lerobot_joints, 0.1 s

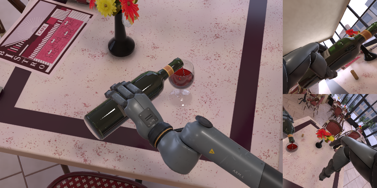R joints 50 57 -17 120 57 -105 48, 573 -222 366, 0 0 -100, 100 0 0, 96, tips 17 -13 122, 29 106 123, 6 107 125, -18 107 121. L joints 25 26 -16 87 84 -17 -47, 743 117 146, 65 -49 -57, -50 29 -82, 60, tips 17 -10 123, 27 -87 125, 6 -87 125, -16 -88 121. Torso joints 598. Camera 506 805 1099, 17 -59 -79, -97 -23 -3
{"right_j1.pos": 49.8, "right_j2.pos": 57.1, "right_j3.pos": -16.8, "right_j4.pos": 119.7, "right_j5.pos": 57.2, "right_j6.pos": -104.5, "right_j7.pos": 47.8, "right_grip.pos": 100, "right_thumb_x.pos": 16.8, "right_thumb_y.pos": -12.7, "right_thumb_z.pos": 121.9, "right_index_x.pos": 29.1, "right_index_y.pos": 106.0, "right_index_z.pos": 123.5, "right_middle_x.pos": 5.6, "right_middle_y.pos": 107.0, "right_middle_z.pos": 124.6, "right_ring_x.pos": -18.0, "right_ring_y.pos": 106.8, "right_ring_z.pos": 121.1, "left_j1.pos": 25.4, "left_j2.pos": 26.2, "left_j3.pos": -16.5, "left_j4.pos": 86.6, "left_j5.pos": 84.2, "left_j6.pos": -17.2, "left_j7.pos": -46.7, "left_grip.pos": 63, "left_thumb_x.pos": 16.6, "left_thumb_y.pos": -9.8, "left_thumb_z.pos": 123.2, "left_index_x.pos": 27.2, "left_index_y.pos": -86.5, "left_index_z.pos": 124.7, "left_middle_x.pos": 5.6, "left_middle_y.pos": -86.9, "left_middle_z.pos": 124.7, "left_ring_x.pos": -16.3, "left_ring_y.pos": -88.4, "left_ring_z.pos": 120.9, "t1.pos": 597.9}

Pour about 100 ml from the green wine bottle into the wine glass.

{"right_j1.pos": 49.6, "right_j2.pos": 57.2, "right_j3.pos": -16.6, "right_j4.pos": 120.1, "right_j5.pos": 57.3, "right_j6.pos": -104.6, "right_j7.pos": 47.9, "right_grip.pos": 100, "right_thumb_x.pos": 16.8, "right_thumb_y.pos": -12.7, "right_thumb_z.pos": 121.9, "right_index_x.pos": 29.1, "right_index_y.pos": 105.9, "right_index_z.pos": 123.5, "right_middle_x.pos": 5.6, "right_middle_y.pos": 107.0, "right_middle_z.pos": 124.6, "right_ring_x.pos": -18.0, "right_ring_y.pos": 106.8, "right_ring_z.pos": 121.1, "left_j1.pos": 25.1, "left_j2.pos": 26.6, "left_j3.pos": -16.6, "left_j4.pos": 87.4, "left_j5.pos": 83.0, "left_j6.pos": -17.1, "left_j7.pos": -45.5, "left_grip.pos": 48, "left_thumb_x.pos": 20.6, "left_thumb_y.pos": -53.2, "left_thumb_z.pos": 112.2, "left_index_x.pos": 25.3, "left_index_y.pos": -63.3, "left_index_z.pos": 122.6, "left_middle_x.pos": 5.6, "left_middle_y.pos": -71.7, "left_middle_z.pos": 122.4, "left_ring_x.pos": -16.5, "left_ring_y.pos": -83.6, "left_ring_z.pos": 120.8, "t1.pos": 598.2}
